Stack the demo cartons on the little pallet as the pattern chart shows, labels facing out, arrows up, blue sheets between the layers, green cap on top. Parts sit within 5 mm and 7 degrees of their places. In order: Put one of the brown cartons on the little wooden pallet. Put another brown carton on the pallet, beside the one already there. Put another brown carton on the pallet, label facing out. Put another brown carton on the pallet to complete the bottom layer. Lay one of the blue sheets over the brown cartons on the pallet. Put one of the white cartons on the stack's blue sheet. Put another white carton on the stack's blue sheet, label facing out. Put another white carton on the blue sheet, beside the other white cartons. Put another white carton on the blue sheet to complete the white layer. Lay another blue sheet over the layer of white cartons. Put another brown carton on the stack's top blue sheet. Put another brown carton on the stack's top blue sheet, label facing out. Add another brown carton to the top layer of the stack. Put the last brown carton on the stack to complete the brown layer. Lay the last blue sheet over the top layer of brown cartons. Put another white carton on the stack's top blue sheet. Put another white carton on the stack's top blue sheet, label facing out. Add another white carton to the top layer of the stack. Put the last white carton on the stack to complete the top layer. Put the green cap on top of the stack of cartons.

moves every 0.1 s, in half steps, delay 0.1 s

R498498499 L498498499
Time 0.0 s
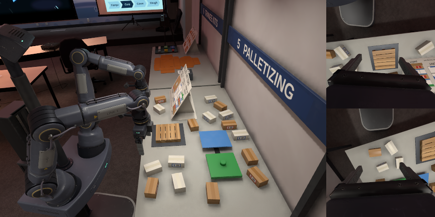C535 R472660410500600500520500598110e406592369 L463671499500600500519500598110e389587502

R498494499 L498494499
R496482499e500482500 L498480499e500482500
R496464499e500464500 L497464497e500464500
R498450499e500454500 L497450497e500454500
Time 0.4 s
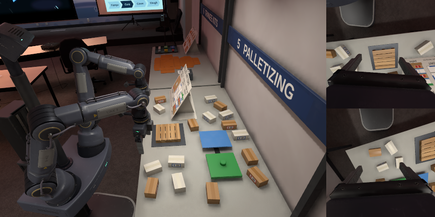C535 R472658410500600500520500598110e406591369 L463668499500600500520500598110e389586502

R499444497e500454500 L496444499e498454499
R499448497e500456500 L498448499e500456500
R496454499e500458500 L498454499e502458501
R496458499e500458500 L498456499e502458501
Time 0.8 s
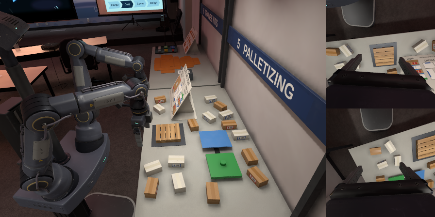C535 R472647410500600500520500598110e406581369 L463658499500600500520500598110e388576502

R496464499e502458501 L498462499e503456499
R498478499e503468499 L498478499e504466499
hold
hold
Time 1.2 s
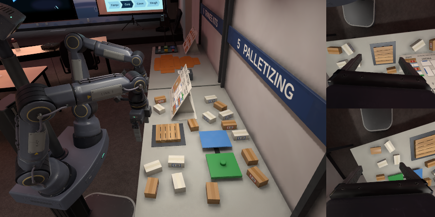C535 R472641410500600500520500598110e406573369 L463652499500600500520500598110e389568502

hold
hold
hold
B504503506
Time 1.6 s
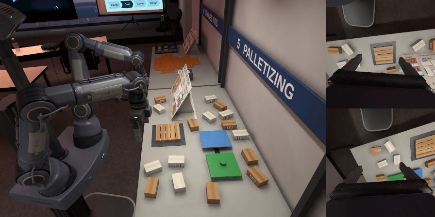C535 R472641410500600500520500598110e406573369 L463652499500600500520500598110e389568502

B515509521
B529518538
B539525551
B542528556
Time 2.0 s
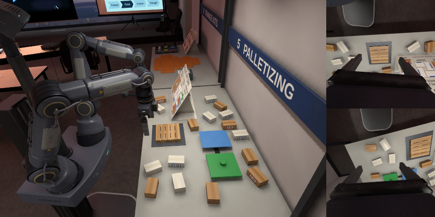C535 R481641422500600500512500599110e416573374 L466651509500600500512500599110e391568506

B539526553
B528518538
B515509521
B509504513
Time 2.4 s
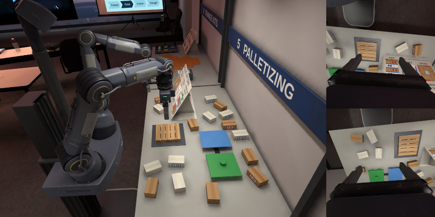C535 R498641446499600499499501600110e440573390 L471652531500600499499501600110e396568517

B518505522
B532510538
B545515553
B553518563
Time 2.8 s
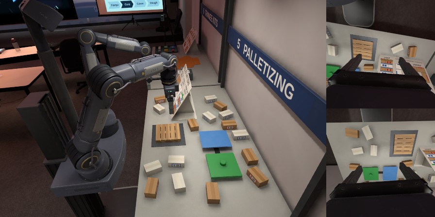C535 R505641457500600500490500600110e451573396 L471651539500600500490500600110e399568520

B555518565
B553517564
B545515555
B533511541
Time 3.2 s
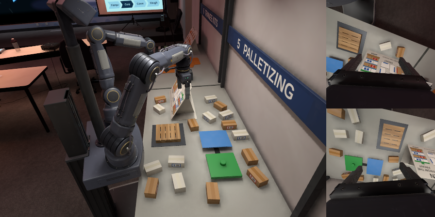C535 R523641488500600500472500596110e480573418 L474652563500600500472500596110e406568530

B519506523
hold
hold
hold
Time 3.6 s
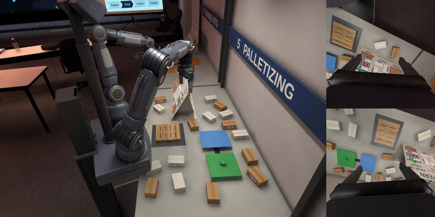C535 R525641498500600500466500594110e490573428 L473652570500600500466500594110e407568534

hold
R503502500
hold
hold
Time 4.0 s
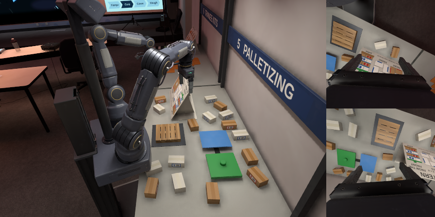C535 R526641498500600500467500594110e491573429 L473652570500600500467500594110e408568535

hold
hold
hold
E492499
E470498
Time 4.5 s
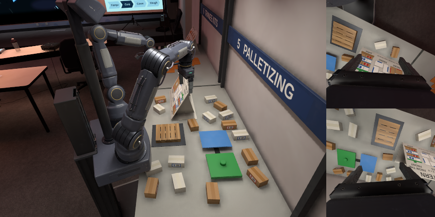C535 R526641498500600500467500594110e491573429 L473652570500600500467500594110e408568534

E437495
E402493
E377491
E367490
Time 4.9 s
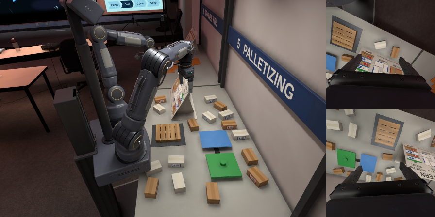C535 R526641498500600500467500594110e491573429 L473652570500600500467500594110e408568534

E373491
E396492
E430495
hold
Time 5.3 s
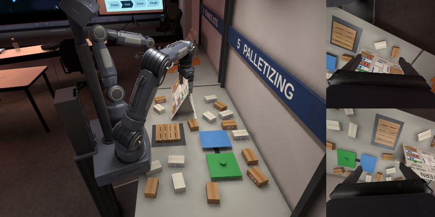C535 R526641498500600500467500594110e491573429 L473652570500600500467500594110e408568534

hold
hold
hold
hold
hold
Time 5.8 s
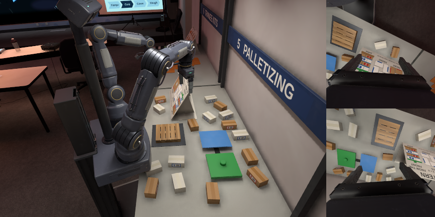C535 R526641498500600500467500594110e491573429 L473652570500600500467500594110e408568534

R510510488
R526522478500502500500
R546540464500504500500
R562554454500506500500
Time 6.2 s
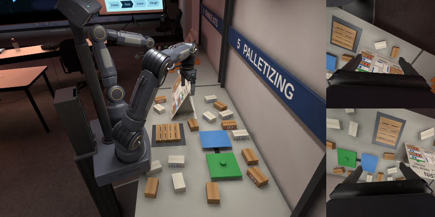C535 R529644495500600500467500595110e492573428 L473652570500600500467500594110e408568534

R570562448500506500500
R572564446500506500500
R574564444500506500500
R572564446502506498500
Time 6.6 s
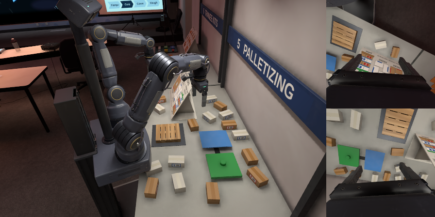C535 R545658485499600499472500596110e498577426 L473652570500600500467500594110e408568534

R572564446502506498500
R572564446500506500500
R572562448500506500500
R572564446500508498500
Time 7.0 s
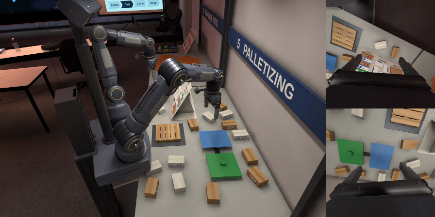C535 R560672474499600500476500597110e506582424 L473652570500600500467500594110e408568534

R572564446500508498500
R574566446500506498500
R572564448500504498500
R572564446500506500500
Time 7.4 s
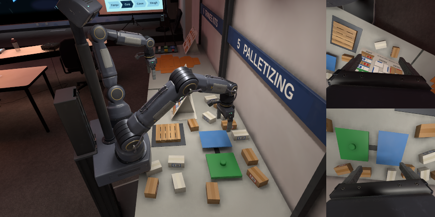C535 R576686463500600500480500598110e516592424 L473652570500600500467500594110e407568534

R570562448500506500500
R572562448500506498500
R572562450500506498500
R572564448500506498500
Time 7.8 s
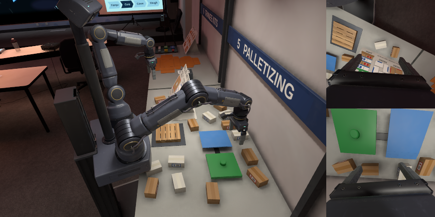C535 R592699452500600500485500599110e526606422 L473652570500600500467500594110e407568534

R568562450500506498500
R562556454500506498500
R546540466
R528524478500502500500
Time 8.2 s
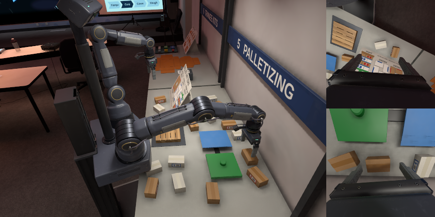C535 R606712442500600500489500599110e535625422 L473652569500600500467500594110e407568534

R514510490
hold
hold
hold
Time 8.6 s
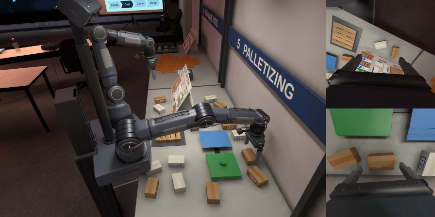C535 R609715441499600500489500599110e536633422 L473652569500600500467500594110e407568534

hold
hold
R496496500
hold
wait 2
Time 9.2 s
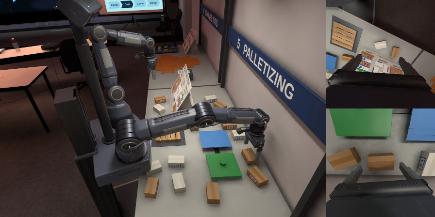C535 R609714441500600500489500599110e536633422 L473652569500600500467500594110e407568534

R498518500502502498500
R498538500
R498550500500504500500
R500548500500504500500
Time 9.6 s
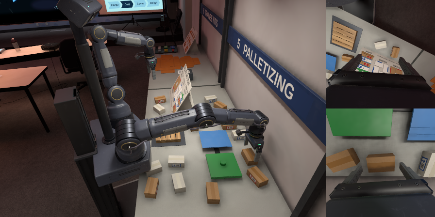C535 R609718441500600500490500600110e537634422 L473652570500600500467500594110e407568534

R500540500
R498524500500500498469
R498512500
hold
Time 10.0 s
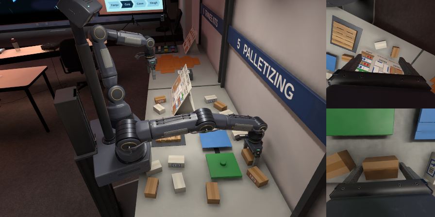C535 R609727441500600500492500600110e537641423 L473652569500600500467500594110e407568534

hold
hold
hold
hold
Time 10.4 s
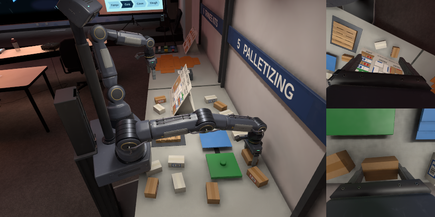C535 R609727441501600500492500600088e537642423 L473652569500600500467500594110e407568534

hold
R498480500
R494458502
R482434510500496500500
R466426520500488500500
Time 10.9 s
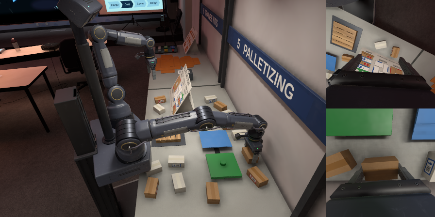C535 R609722441501600500491500600088e537638423 L473652569500600500467500594110e407568534

R440442538500476500500
R416466556500468502500
R404486566500462502500
R404494564500462500500e474442508
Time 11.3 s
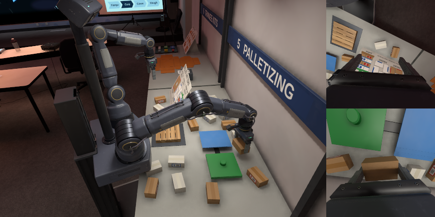C535 R595712451501600500473500596088e532618422 L473652569500600500467500594110e407568534

R402498564500462500500
R404498564500462502500
R406498564500462502500
R402498566500462500500
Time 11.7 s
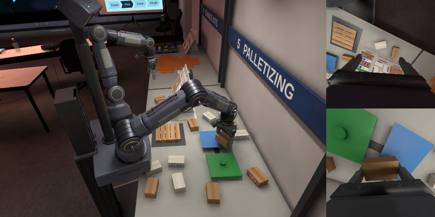C535 R575712465500600500447500585088e527607425 L473652570500600500467500594110e407568534

R404498562500462500500
R402498564500462502500
R404498564500462502500
R404498564500462500500
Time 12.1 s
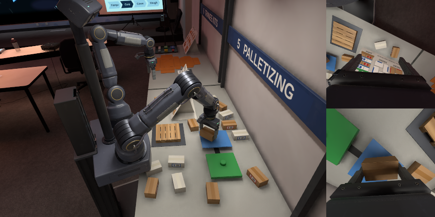C535 R555712478500600500426500567088e521600432 L473652570500600500467500594110e407568534

R404498564500462500500
R404498564500462500500
R402498564502462502500
R406498562502462502500
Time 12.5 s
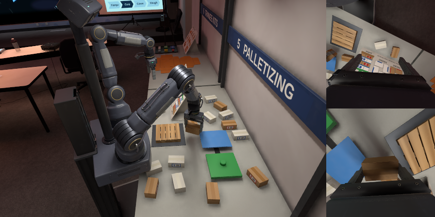C535 R534712492500600500410500543088e515597441 L473652570500600500467500594110e407568534

R404498562500462500500
R404498564500462500500
R410498560500464500500
R416498556500466502500
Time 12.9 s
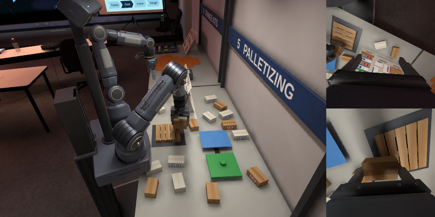C535 R514712506500600500401500517088e509596451 L473652570500600500467500594110e407568534

R436498542500474500500
R458498526502484500500
R478498510
hold
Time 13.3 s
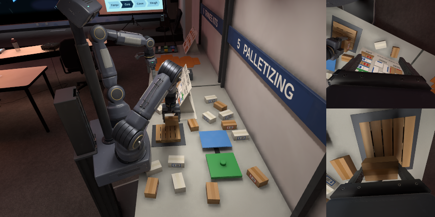C535 R503712514500600500400500500088e504597459 L473652570500600500467500594110e408568534

R500498498500500500500
R500498498
R500500498
R500510498
R500520498500498500500
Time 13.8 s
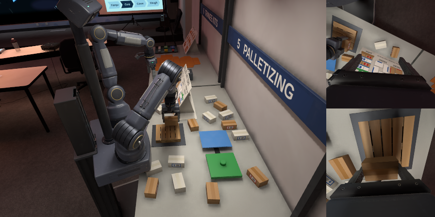C535 R502712514499600500400499500088e504597459 L473652570500600500467500594110e408568534

R500526496
R502526496500498498500e510518510
R502520496e508516508
R500514498
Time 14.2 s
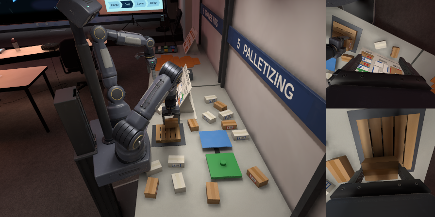C535 R503717514500600500400500499088e505600461 L473652570500600500467500594110e408568534

R498508498
R498506498500500500514
R500502498500500500513
R500500498
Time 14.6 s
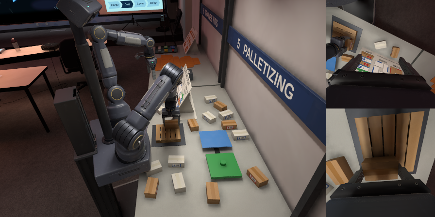C535 R503720514500600500400500499088e506602463 L473652570500600500467500594110e408568534

hold
hold
hold
hold
hold
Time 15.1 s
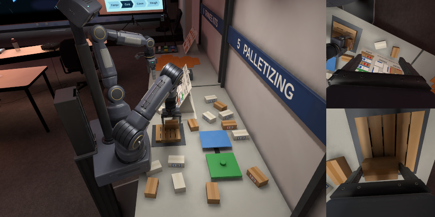C535 R503720514500600500400500499101e506602463 L473652570500600500467500594110e408568534

hold
hold
R500498496
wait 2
R500500498
hold
R500496498
R498480498
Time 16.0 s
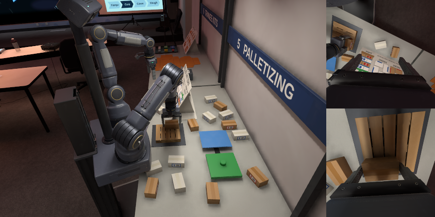C535 R503720514500600500400500499101e506602462 L473652570500600500467500594110e408568534

R500464498
R506446498
R518438500500498500500
R548458504500494500500
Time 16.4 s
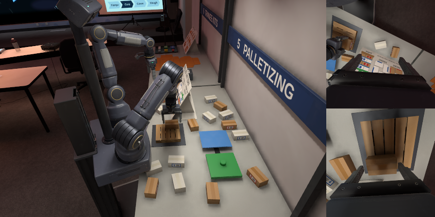C535 R504712514500600500400500499101e505598459 L473652570500600500467500594110e408568534

R580486508500490500481
R598510508500488502500
R604522510502488500500
R598526510502488500500
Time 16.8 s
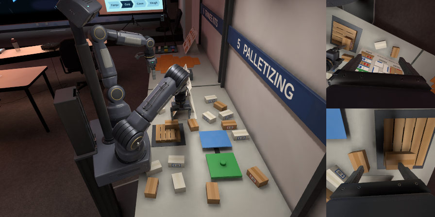C535 R521710516499600500400499491101e511601455 L473652570500600500467500594110e408568534

R592522508502490498500
R568516504500492498500
R542510502
R518504502
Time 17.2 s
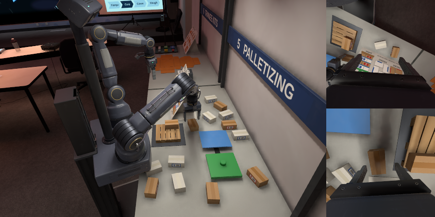C535 R538714518499600500401499484082e518612455 L473652570500600500467500594110e407568534

hold
R500498498
hold
R500500498
R500516498502498500500
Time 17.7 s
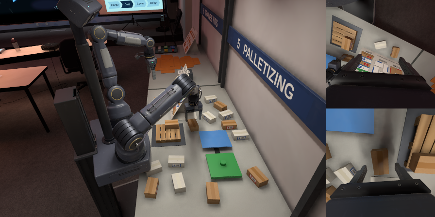C535 R540715518500600500401500484082e519614455 L473652570500600500467500594110e407568534

R498534498
R498546498
R498548498
R500538498
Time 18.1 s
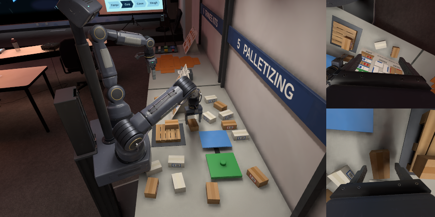C535 R540722518500600500401500484082e520617456 L473652570500600500467500594110e407568534

R500524498500500500462
R498512498
R498504498
hold
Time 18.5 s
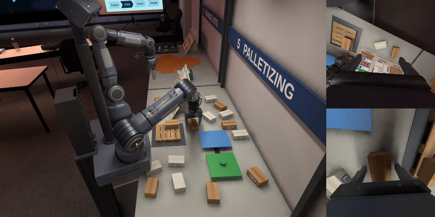C535 R540727518500600500401500484082e521621458 L473652570500600500467500594110e407568534

hold
hold
hold
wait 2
R500478498
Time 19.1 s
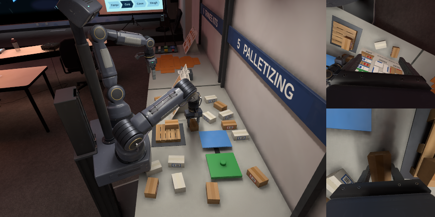C535 R540727518500600500401500484054e520621458 L473652570500600500467500594110e407568534

R498456498
R488426492
R472408480500502500500
R452408462500506500500
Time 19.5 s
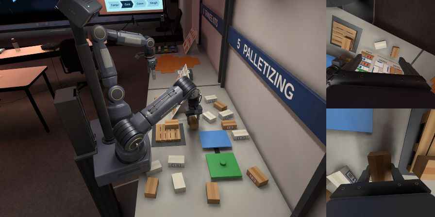C535 R539719518500600500401500484054e519615456 L473652570500600500467500594110e407568534

R432428446498510500500e476420452
R416456438498512500500
R408482432500512500500
R410504434500512502500
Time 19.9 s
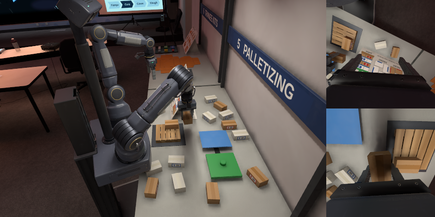C535 R526704508501600500401501490054e514598446 L473652570500600500467500594110e408568534

R418516438500512502500
R438518452498510502500
R460512468498506500500
R482506486500502500500
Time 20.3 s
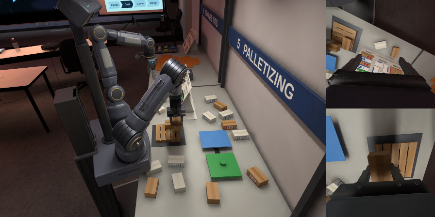C535 R509706496500600500400500498054e507589443 L473652570500600500467500594110e408568535

R492502494
hold
hold
R500512498
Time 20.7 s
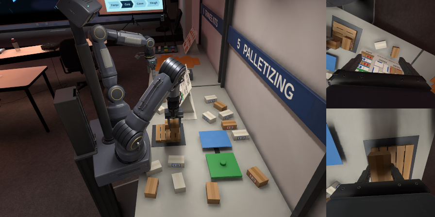C535 R507707494500600500400500499054e507589444 L473652570500600500467500594110e408568535

R500528498
R500540498
R498542498
R498536498
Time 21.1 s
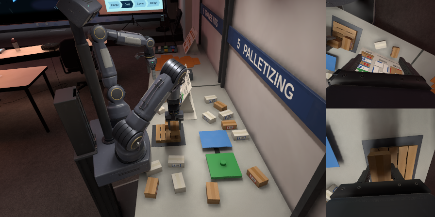C535 R507714494500600500400500499054e508591447 L473652570500600500467500594110e408568534

R498526502
R500516504
R500512502500500500515
R500506500500500500512
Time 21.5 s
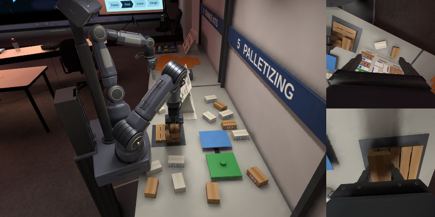C535 R507719495500600500400500499054e509595451 L473652570500600500467500594110e408568534

hold
hold
hold
hold
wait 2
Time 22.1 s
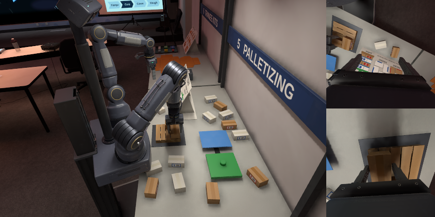C535 R507720495500600500400500499066e509596452 L473652570500600500467500594110e408568534

R498482498
R500462496
R506440490500504500500
R514434482500506500500
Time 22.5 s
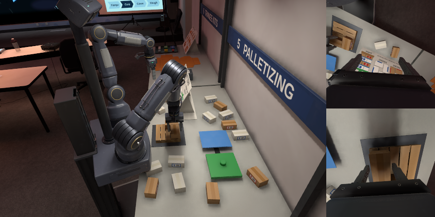C535 R507715495500600500400500499066e508594449 L473652570500600500467500594110e408568534

R540450462500514500500
R564472442500524500540
R580492428500528500540
R580502426500528500540
